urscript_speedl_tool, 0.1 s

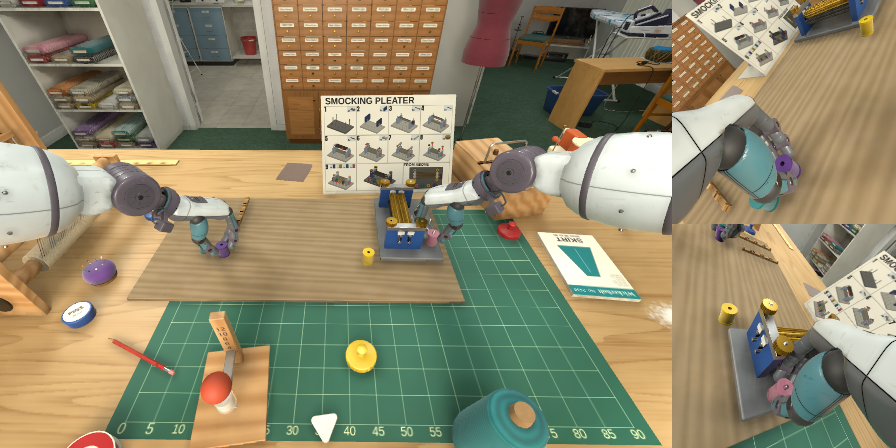R 249 524 561, 0 100 0, -76 0 65, 19, tips 21 38 153, 34 77 155, 9 78 154. L -288 541 536, 0 100 0, -64 0 -77, 19, tips 21 -37 153, 33 -78 155, 8 -76 154. Base. Head 0 41. Camera 584, 0 66 75, 100 0 0

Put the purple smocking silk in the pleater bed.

speedl(in_tool([0.000, 0.000, 0.000, 0.00, 0.00, 0.00]), a=5) # right
rq_move(209) # right
set_thumb([0.000, 0.000, 0.000]) # right
set_index([0.000, 0.000, 0.000]) # right
set_middle([0.000, 0.000, 0.000]) # right
speedl(in_tool([0.000, 0.000, 0.000, 0.00, 0.00, 0.00]), a=5) # left
rq_move(245) # left
set_thumb([0.000, 0.000, 0.000]) # left
set_index([0.000, 0.000, 0.000]) # left
set_middle([0.000, 0.000, 0.000]) # left
set_base([0.000, 0.000, 0.00])
set_head([0.00, 0.00])
